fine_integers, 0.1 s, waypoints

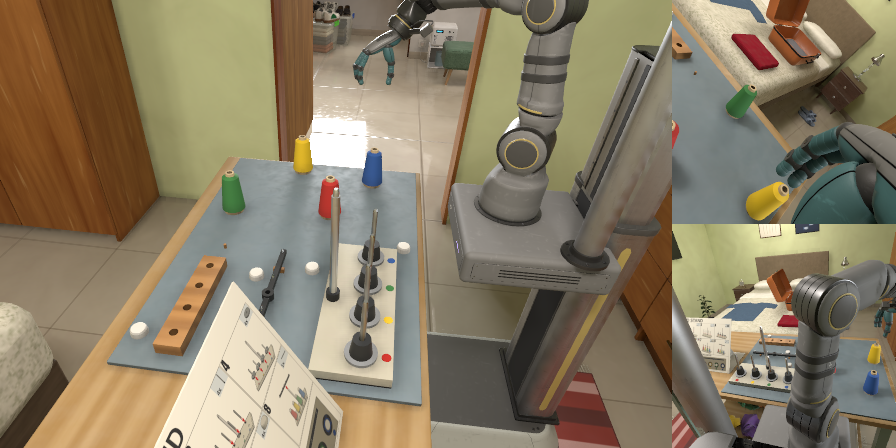R 389 -203 307, 0 8 -100, 98 18 1, 55, tips 13 6 105, 17 73 106, 3 74 105. Base. Camera 373 889 662, 7 -80 -59, -99 -11 3
38924,-20349,30661,-19706,-23739,-976,5523,1295,579,10483,1744,7348,10553,343,7377,10528,0,0,0

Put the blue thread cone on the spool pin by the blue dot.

38048,-22609,20956,-19427,-24279,-532,5520,1306,548,10483,1736,7400,10553,346,7395,10531,4,-66,0
